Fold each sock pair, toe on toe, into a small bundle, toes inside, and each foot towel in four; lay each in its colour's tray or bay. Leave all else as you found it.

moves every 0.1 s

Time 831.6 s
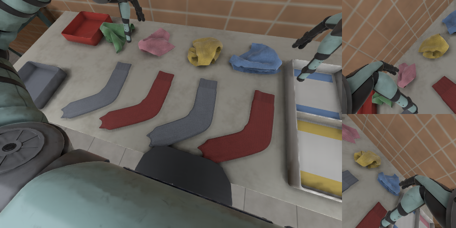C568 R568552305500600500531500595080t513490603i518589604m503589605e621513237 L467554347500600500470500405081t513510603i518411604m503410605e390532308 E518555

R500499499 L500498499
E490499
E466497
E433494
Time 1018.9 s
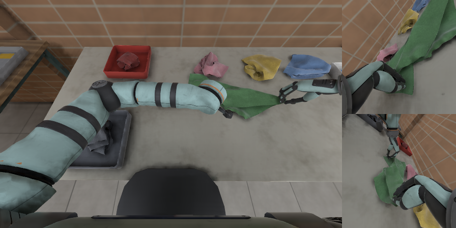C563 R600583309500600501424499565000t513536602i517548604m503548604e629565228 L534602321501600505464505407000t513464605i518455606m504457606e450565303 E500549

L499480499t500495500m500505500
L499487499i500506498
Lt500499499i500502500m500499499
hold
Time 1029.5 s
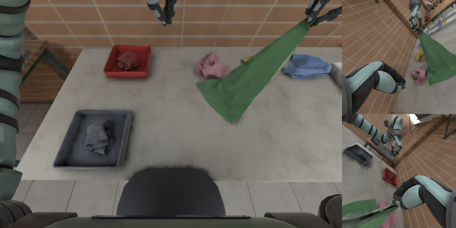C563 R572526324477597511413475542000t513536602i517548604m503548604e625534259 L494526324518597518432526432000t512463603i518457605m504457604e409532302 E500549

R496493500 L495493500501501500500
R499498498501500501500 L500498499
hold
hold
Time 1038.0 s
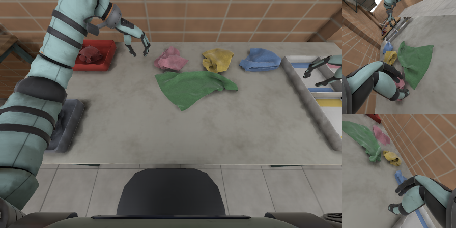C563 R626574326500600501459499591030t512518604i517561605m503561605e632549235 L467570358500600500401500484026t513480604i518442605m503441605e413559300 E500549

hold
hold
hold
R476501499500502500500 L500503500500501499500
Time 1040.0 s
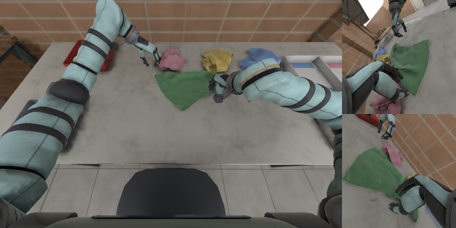C563 R540588323500600504484496599027t513520604i517559605m503560605e613561275 L476587363504600499400504504026t513480604i518442605m503441605e425564302 E500549

R452505495501504501500 L503508501500503499500
R451505494501504501500t500504500i500498500m500499500 L504507501501503499500
R451507495501504501500t500499500i500501500m500501500 L505508501501503500500
R464513497t500499500i500500501m500499500e464516516 L508513501
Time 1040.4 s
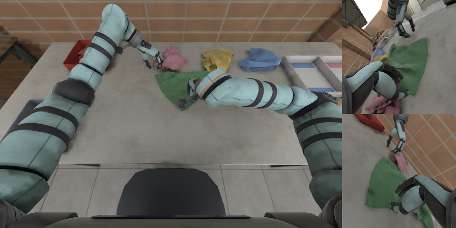C563 R516592322500600506490494599026t513521604i517559605m503560605e594565291 L479592364505600499401505509026t513480604i518442605m503441605e429564303 E500549

R478518498i500501500e478520504 L511518500
R484520499m500499500e484519500 L511519500
R485518499e486516499 L510518499
R490510499e491509499 L505511498
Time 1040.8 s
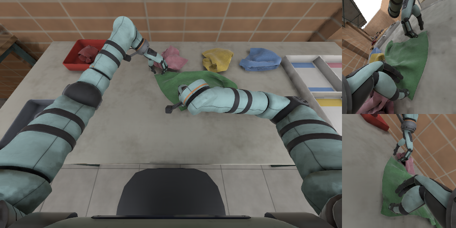C563 R509601322500600505490495599027t512519604i517559605m503559605e585573292 L483601365505600499401505509026t513480604i518442605m503441605e433567302 E500549

R496502498e497503499
R500498498500500500500e500501499
hold
hold
hold
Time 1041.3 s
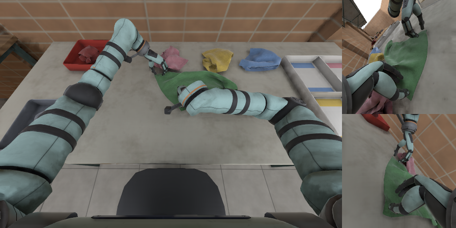C563 R509601322500600505490495599027t512519604i517559605m503559605e584573292 L483602365505600499401505509026t513480604i518442605m503441605e433567302 E500549

hold
R500499499 L501497498
R501499499 L502497498
hold
hold
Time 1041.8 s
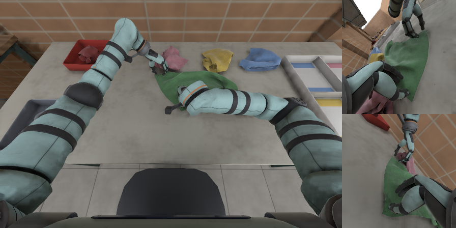C563 R509601322500600505490495599027t512519604i517559605m503559605e585574292 L484601365505600499401505509026t513480604i518442605m503441605e434567302 E500549

hold
R500500499 L500501499
R500502499 L500503499
R499504499 L500504499
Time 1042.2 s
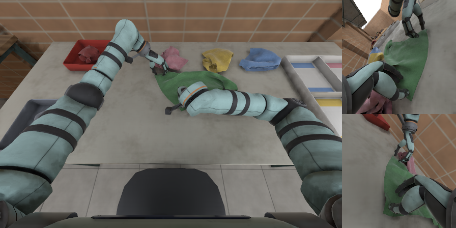C563 R509603322500600505490495599027t512519604i517559605m503559605e585574292 L484603365505600499401505509026t513480604i518442605m503441605e434567302 E500549

R499504498 L500504498
R500504498 L500503498
R500504499 L500503498
R500504499 L500503498
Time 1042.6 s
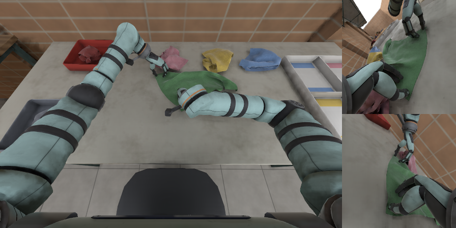C563 R509605322500600506491494599027t512519604i517559605m503559605e585576291 L484605365505600499401505509026t513480604i518442605m503441605e435568302 E500549

R500504499 L500503498
R500504500
L500503499
Rt501499501
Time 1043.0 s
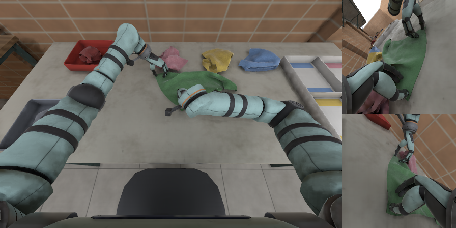C563 R509605323500600505490495599026t512520604i517559605m503559605e585576292 L484605366505600499401505509026t511480604i518442605m503441605e435568303 E500549

Lt502500501
hold
Lt502498500i499502500m500501500
R500504501t501505500i500497500m500498500 Lt502493499i499505499m500503499
R500504502t501511497i500493498m500496499 L501504499t502487497i499509498m500505499
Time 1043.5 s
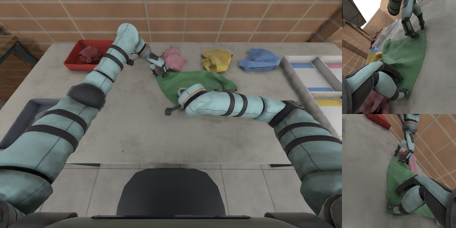C563 R509605323500600505490495599024t512520604i517558605m503558605e585576292 L484605366505600499401505509021t512477604i517445605m503443605e435568303 E500549

R500504502t502520494i500488497m500494498 L502503499t503481494i500512496m500507497
R500503502i500489497m500494498 L502503499t502481494i500512496m500507498
R500501502t502515495i500490497m500494498 L502501499i500509497m500506498
Ri500492498m500495500 L501499498t501492497i500506498m500504500
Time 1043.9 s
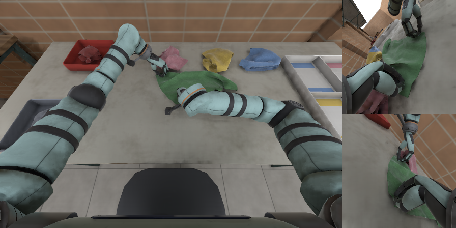C563 R509606324500600505491495599000t513537600i518548602m503551603e585576291 L485606365505600499401505509000t513462600i517454602m503451602e435568302 E500549

R500500499t502509497i499493498m500496500 L501499498i500506498m500503500
R500500500t502510496i499492497m501495499 L502499499t499511505i500494503m500496503
R500500501t502511496i499491497m501495499 Lt499508504
R500500501t501509497i500492498 L501499498t500500501i500499501m500498502
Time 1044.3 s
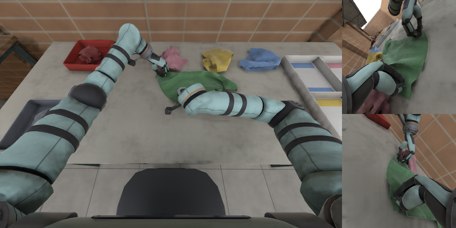C563 R509606324500600506490494599000t513540600i517546603m504547603e585576291 L486605365505600499401505509002t513465602i518452604m503450604e436568302 E500549

R500500501m500496499 L501500498t500506502i500497501m500498501
R499500501t502511496i500491497m500496499 L501501499t501497499i500502499m500501500
Rt503511495i499490496m500496499 L502501499t501489496i499507497m500503499
R500500500t503511495 Lt502482492i499512495m500505498
